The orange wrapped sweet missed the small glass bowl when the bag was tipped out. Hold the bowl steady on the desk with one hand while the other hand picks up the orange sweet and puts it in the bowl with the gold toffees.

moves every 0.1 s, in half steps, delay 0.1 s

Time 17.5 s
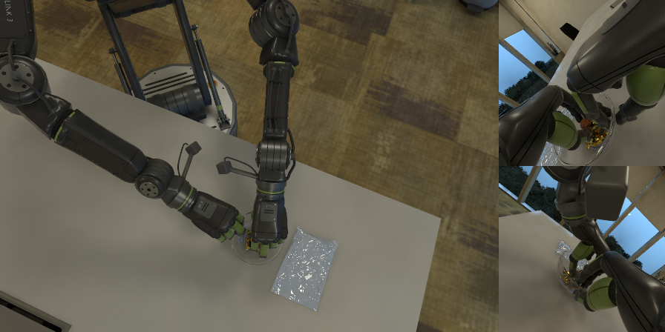C568 R500705293538590480580457458001t515538624i524553626m506554625r490542558l478541552e401641345 L513708285499596473505527596014t515470624i523442626m506440625r490459560l479460554e520652395

hold
hold
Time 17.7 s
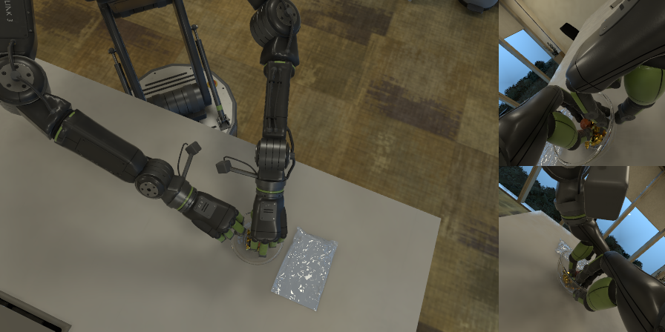C568 R500705293538590480580457458001t515538624i524553626m506554625r490542558l478541552e401641345 L513708285499596473505527596014t515470624i523442626m506440625r490459560l479460554e520652395

Lt500497499i500502499m500502499
Lt500501500i500501500m500501500
Lt500502500i500498500m500498500
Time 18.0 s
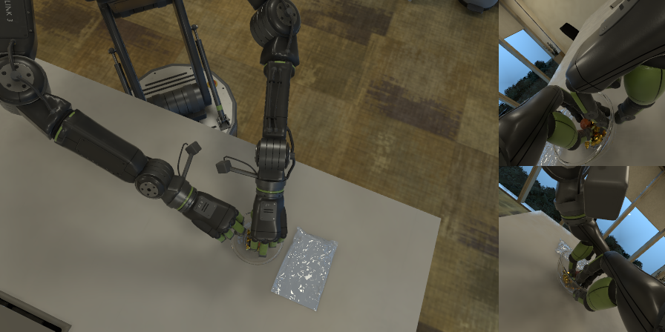C568 R500705293538590480580457458001t515538624i524553626m506554625r490542558l478541552e401641345 L513708285499596473505527596014t515470624i524442626m506440625r490459560l479460554e520652395

Lt500504500i500495500m500495500
Lt500506500i500488500m500491500r500500502l500500501
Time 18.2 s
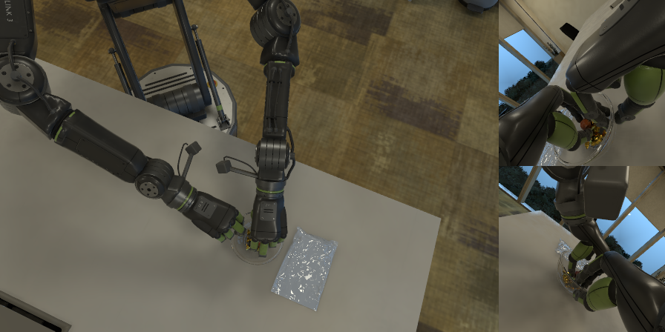C568 R500705293538590480580457458001t515538624i524553626m506554625r490542558l478541552e401641345 L513708285499596473505527596016t515471624i524441626m506440626r490459560l479460554e520652395

Lt500505500i500491500m500493500l500500502
Lt500502500m500496500
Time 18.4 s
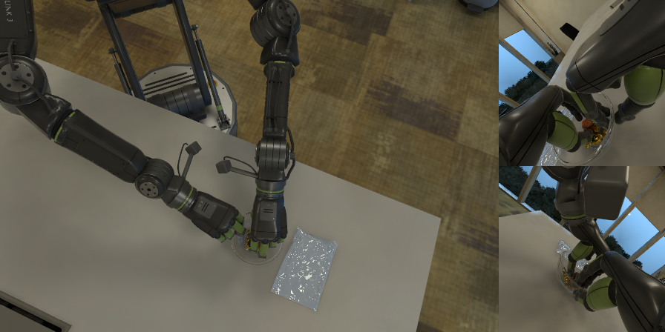C568 R500705293538590480580457458001t515538624i524553626m506554625r490542558l478541552e401641345 L513708285499596473505527596023t515474624i524437626m506435625r490459560l478460555e520652395

Li500499500r500500502l500500502
L497490505t500499500r500500502
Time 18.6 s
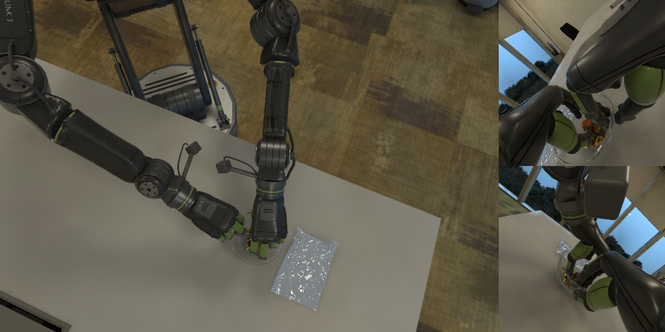C568 R500705293538590480580457458001t515538624i524553626m506554625r490542558l478541552e401641345 L513708285499596473505527596029t515476624i524431626m506432625r490459561l478460556e520652395

L499476504i500501500r500500502l500500502
L501460504r500500502
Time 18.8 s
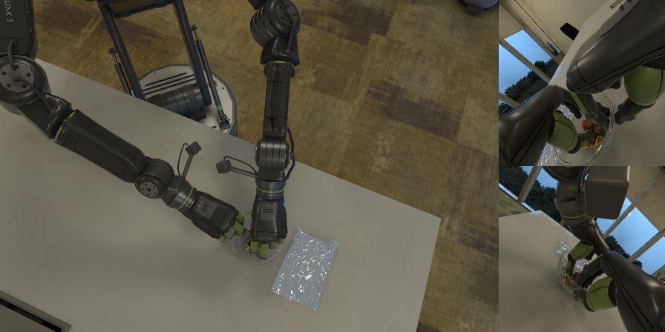C568 R500705293538590480580457458001t515538624i524553626m506554625r490542558l478541552e401641345 L513708285499596473505527596029t515476624i524431626m506431625r490459563l478460557e521652396

L501448502r500500502
L504436507l501501501
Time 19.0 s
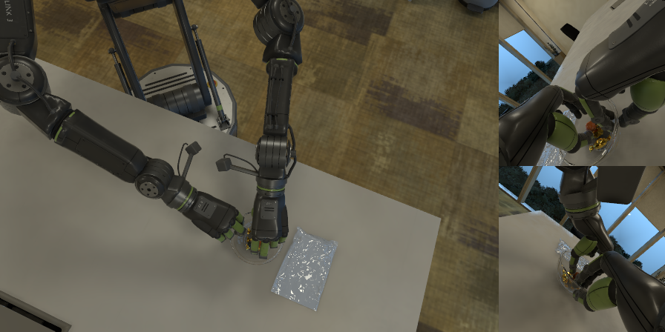C568 R500705293538590480580457458001t515538624i524553626m506554625r490542558l478541552e401641345 L514705285499596473505527596029t515475624i524431626m506431625r490459564l478460558e523651396

L512424517r500501501e547472515
L527426533r500501501e561474527
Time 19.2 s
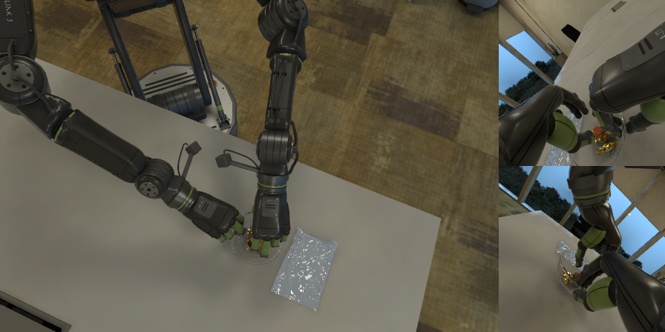C568 R500705293538590480580457458001t515538624i524553626m506554625r490542558l478541552e401641345 L514700285499596473505527596028t515475624i524432626m506431625r490459565l478460558e526649397

L545436551e568482541
L559450559l500500501e566488550
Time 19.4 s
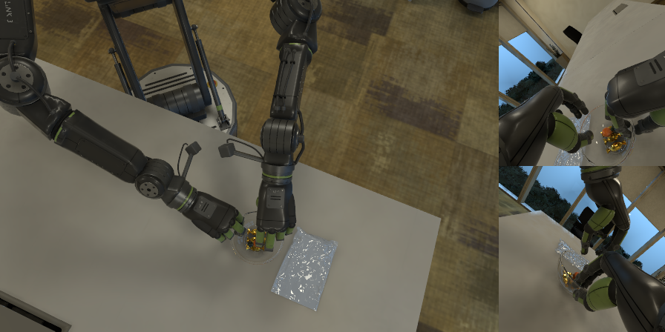C568 R500705293538590480580457458001t515538624i524553626m506554625r490542558l478541552e401642344 L517690288500596473505527596028t515475624i524432626m506431625r490460566l479461559e533646400

L561462560e561490552
L550474551e546492546
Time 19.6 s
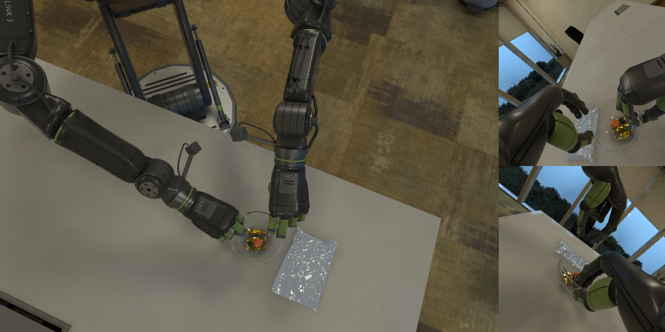C568 R500705293538590480580457458001t515538624i524553626m506554625r490542558l478541552e401641345 L523684294500596472505528596028t515475624i524432626m506431625r490460566l479461559e541645405

L537482537
L519488521
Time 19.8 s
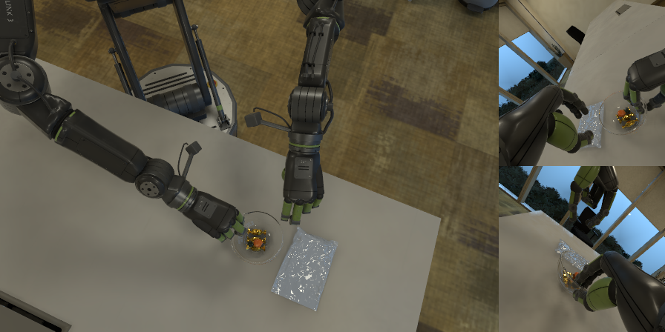C568 R500705293538590480580457458001t515538624i524553626m506554625r490542558l478541552e401641345 L529681300499596472505528596028t515475624i524432626m506431625r490460566l479461560e546644411

hold
L499498503
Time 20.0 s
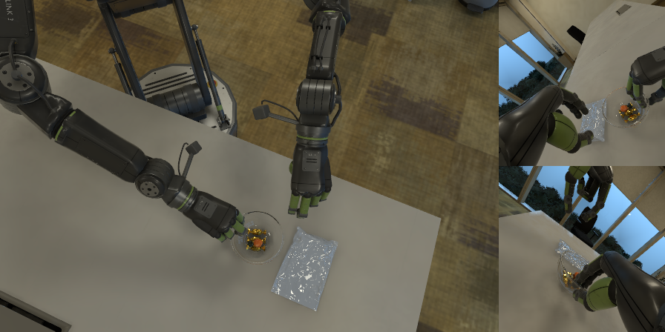C568 R500705293538590480580457458001t515538624i524553626m506554625r490542558l478541552e401641345 L532680302499596472505528596028t515475624i524432626m506431625r490460566l479461560e549643413

hold
hold
hold
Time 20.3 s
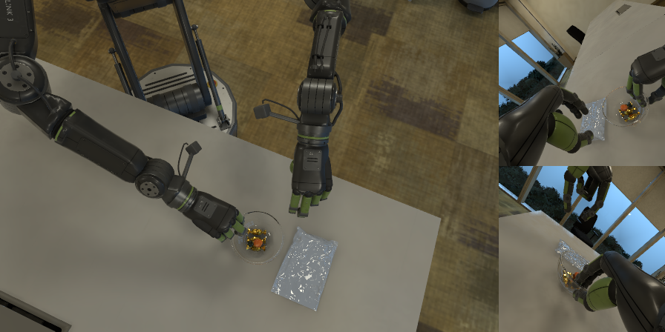C568 R500705293538590480580457458001t515538624i524553626m506554625r490542558l478541552e401641345 L532680302499596473505527596028t515475624i524432626m506431625r490460566l479461560e549643414

hold
L498496501
hold
L498498501
L498498501
hold
Rt501505499m500498499
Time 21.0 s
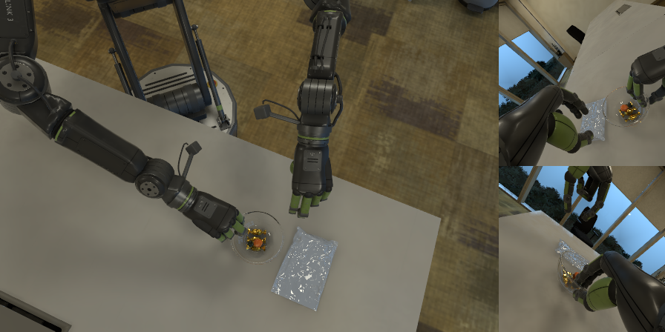C568 R500705293538590480580457458001t515537625i524553626m506554626r490542558l478541552e401641345 L532680302499596473505527596028t515475624i524432626m506431625r490460566l479461560e548643413

Rt500502500i500499500m500499500
Rt500499500i500501500m500501500
Rt500497500i500503500m500503500
Rt500495500i500505500m500505500
Rt500483499i500517500m500516500r500499503l501498502
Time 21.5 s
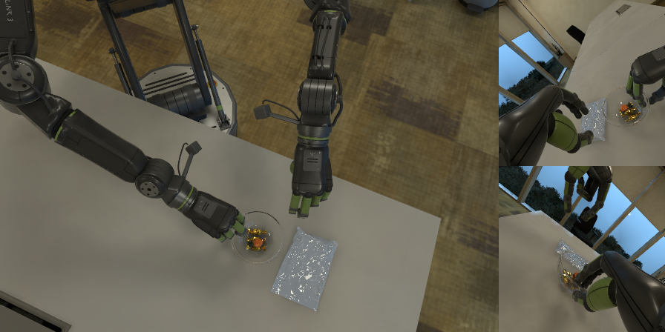C568 R500705293538590480580457458003t515536625i524554626m506555625r490542558l478541552e401641345 L532680302499596473505527596028t515475624i524432626m506431625r490460566l479461560e548643413

Rt500487500i499515500r500498503l501498503
Ri499512500r500499506l500499503
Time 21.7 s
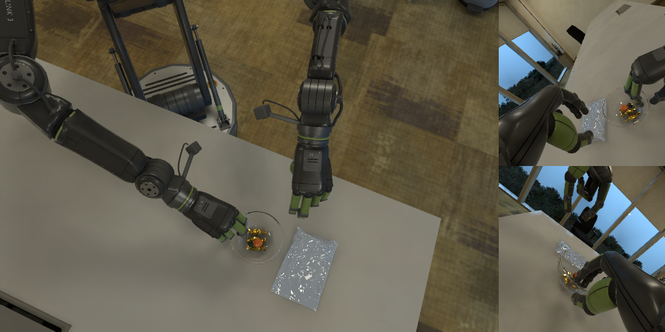C568 R500705293538590480580457458021t515527625i524564626m506564626r490541560l479540553e401641345 L532680302499596473505527596028t515475624i524432626m506431625r490460566l479461560e548643413

Rt500498500l500500502
Rl500500502
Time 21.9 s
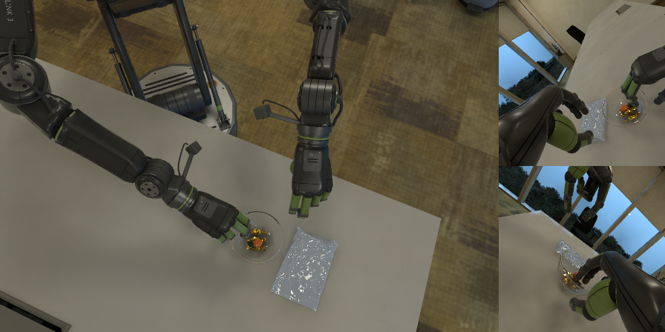C568 R500705293538590480580457458033t515522625i523570626m506571625r490540563l479539555e401641345 L532680302499596473505527596028t515475624i524432626m506431625r490460566l479461560e548643413

Rr500500502
Rl500500502
R497496503
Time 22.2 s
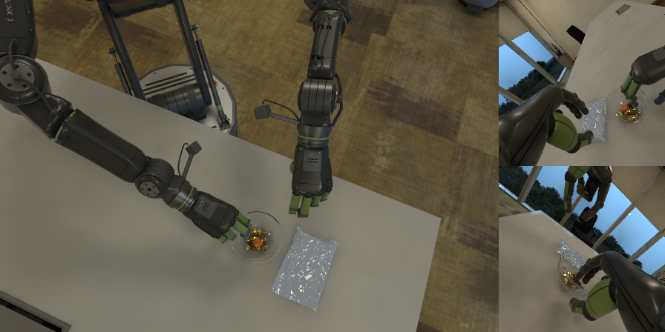C568 R500705293538590480580457458034t515522624i523571626m506571625r490540565l479539557e401641345 L532680302499596473505527596028t515475624i524432626m506431625r490460566l479461560e548643413

R493486504r500500501l500500502
R488474508
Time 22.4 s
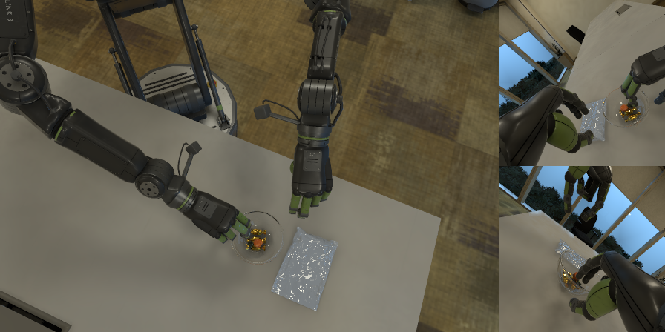C568 R500705293538590480580457458034t515522624i523571626m506571625r490540565l478539558e401641345 L532680302499596473505527596028t515475624i524432626m506431625r490460566l479461560e548643413

R481458512
R473448515
